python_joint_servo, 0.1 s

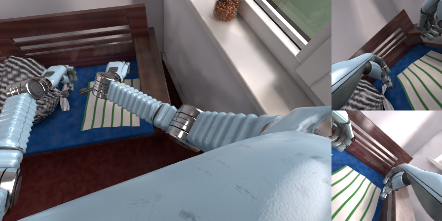R joints 37 -6 -31 61 -31 -64 66, 608 34 679, -1 0 -100, 96 -26 -1, 37, tips 16 62 127, 25 116 127, 6 116 127, -11 117 122, -27 120 106. L joints 32 29 -15 62 43 -36 -12, 659 234 678, -1 0 -100, -97 26 1, 36, tips 16 -63 127, 25 -116 127, 6 -115 127, -11 -117 122, -28 -120 106. Torso joints 357. Head -19 64. Camera 115 -20 1293, 41 -14 -90, -33 -95 0
right.servo_j([0.654, -0.108, -0.534, 1.068, -0.538, -1.120, 1.157])
right.gripper.move(0.037)
right.move_thumb(0.016, 0.062, 0.127)
right.move_index(0.025, 0.116, 0.127)
right.move_middle(0.006, 0.116, 0.127)
right.move_ring(-0.011, 0.117, 0.122)
right.move_little(-0.027, 0.120, 0.106)
left.servo_j([0.564, 0.498, -0.263, 1.089, 0.745, -0.631, -0.211])
left.gripper.move(0.036)
left.move_thumb(0.016, -0.063, 0.127)
left.move_index(0.025, -0.116, 0.127)
left.move_middle(0.006, -0.115, 0.127)
left.move_ring(-0.011, -0.117, 0.122)
left.move_little(-0.028, -0.120, 0.106)
torso.move(0.357)
head.move(-0.332, 1.119)

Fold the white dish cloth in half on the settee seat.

right.servo_j([0.648, -0.109, -0.522, 1.111, -0.553, -1.137, 1.137])
right.move_thumb(0.016, 0.063, 0.127)
right.move_index(0.025, 0.115, 0.127)
right.move_ring(-0.011, 0.116, 0.122)
left.servo_j([0.558, 0.510, -0.253, 1.137, 0.728, -0.648, -0.188])
left.move_thumb(0.016, -0.062, 0.127)
left.move_middle(0.006, -0.116, 0.127)
left.move_little(-0.028, -0.119, 0.106)
torso.move(0.333)
